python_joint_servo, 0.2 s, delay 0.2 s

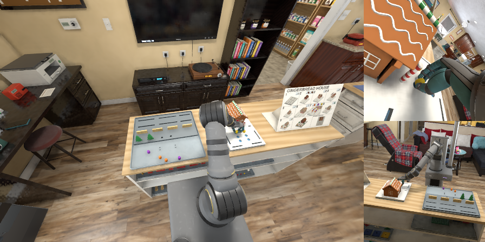R joints -2 50 -31 97 -42 41 120, 431 -308 883, -4 -21 -98, -26 -94 21, 10, tips 13 26 104, 20 48 105, 5 49 105. Torso joints 586. Base. Camera 16 145 1554, 64 -11 -76, -17 -98 0
arm.servo_j([-0.028, 0.874, -0.536, 1.691, -0.728, 0.717, 2.093])
arm.gripper.move(0.010)
arm.move_thumb(0.013, 0.026, 0.104)
arm.move_index(0.020, 0.048, 0.105)
arm.move_middle(0.005, 0.049, 0.105)
torso.move(0.586)
base.move(0.000, 0.000, 0.000)

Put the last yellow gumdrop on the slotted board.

arm.servo_j([-0.034, 0.888, -0.533, 1.692, -0.724, 0.709, 2.109])
arm.gripper.move(0.000)
arm.move_thumb(0.014, 0.039, 0.100)
arm.move_index(0.019, 0.043, 0.103)
arm.move_middle(0.005, 0.042, 0.102)
